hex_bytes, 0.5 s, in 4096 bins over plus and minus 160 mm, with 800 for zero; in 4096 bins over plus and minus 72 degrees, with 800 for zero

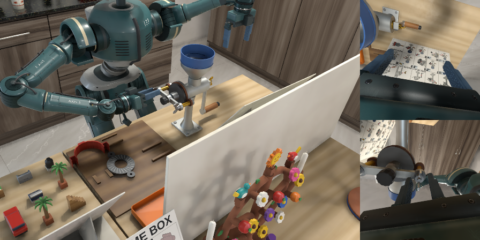R -52 705 1061, 76 0 65, -61 34 72, 34. L 259 532 1193, 0 100 0, 77 0 64, 110. Base. Camera 1682, 4 62 78, 100 -7 0

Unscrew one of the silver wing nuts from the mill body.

80E7FC8007FF805793FFF800800800800800800000800800800
